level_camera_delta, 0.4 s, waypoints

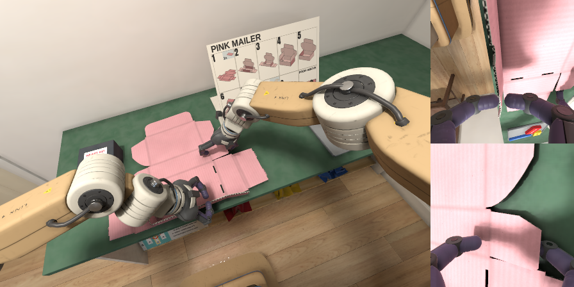R -46 594 365, -38 92 6, 89 34 31, 50, tips 0 -34 131, 0 32 132. L -57 526 173, 40 88 27, -31 -15 94, 6, tips 0 11 130, 0 -11 130. Base. Camera 610, -6 83 56, 100 7 0

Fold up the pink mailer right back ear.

R500500500500500500499t500500501i500500500 L427464521507547524535t500518501i500483500
